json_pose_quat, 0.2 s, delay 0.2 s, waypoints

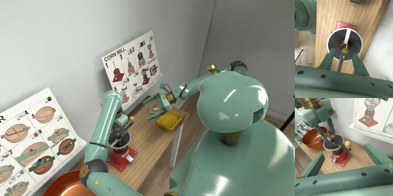R 455 -152 297, 54 70 -47, 79 -61 0, 110. L 499 19 251, 0 0 -100, 99 11 0, 47. Base. Camera 32 344 954, 49 -57 -66, -76 -65 0
{"right": {"position": [0.455, -0.152, 0.297], "rotation": [0.228, -0.770, -0.377, -0.463], "gripper": 0.110}, "left": {"position": [0.499, 0.019, 0.251], "rotation": [0.002, 0.666, 0.746, -0.001], "gripper": 0.047}, "base": [0.000, 0.000, 0.000]}

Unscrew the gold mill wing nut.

{"right": {"position": [0.455, -0.153, 0.296], "rotation": [0.225, -0.767, -0.378, -0.467]}, "left": {"position": [0.501, 0.019, 0.229], "rotation": [-0.001, 0.663, 0.749, -0.001], "gripper": 0.034}}
